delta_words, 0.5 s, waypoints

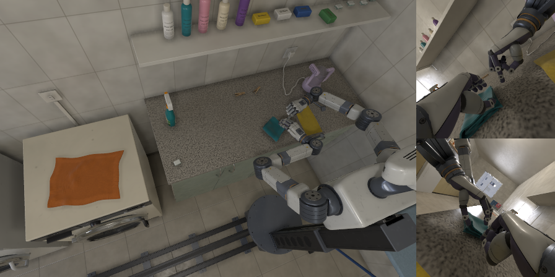R 623 1150 710, -48 81 -33, -67 -58 -46, 0, tips 21 44 80, 17 48 125, 6 43 75, -10 40 66, -22 39 60. L 597 1154 639, -31 83 46, 46 56 -69, 40, tips 25 -38 125, 21 -93 125, 4 -93 126, -12 -94 122, -28 -95 107. Base. Camera 1196, 9 90 42, 100 -10 0

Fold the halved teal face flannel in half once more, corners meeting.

R right 0t500500500i500500500m500500500r500500501l500500500 L right 20 up 18 near 21 close 1t500499500i500500500m500500500r500500500l500500500
